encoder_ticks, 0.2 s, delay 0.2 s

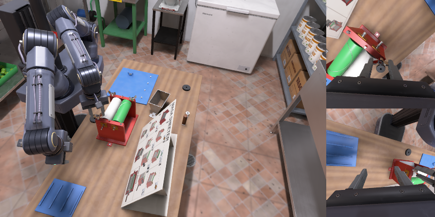R joints 10 35 -56 76 23 90 -83, 355 -492 205, -15 40 -91, -31 85 42, 72. L joints -76 74 -41 60 29 73 172, 359 -266 170, 0 0 -100, -77 -64 0, 39. Torso joints 546. Base. Camera 766 -819 933, -13 67 -73, 96 27 8
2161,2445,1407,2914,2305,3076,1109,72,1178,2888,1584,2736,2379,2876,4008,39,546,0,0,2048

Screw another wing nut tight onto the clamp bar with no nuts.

2161,2445,1407,2914,2305,3076,1109,72,1178,2889,1585,2739,2380,2871,4006,28,546,0,0,2048
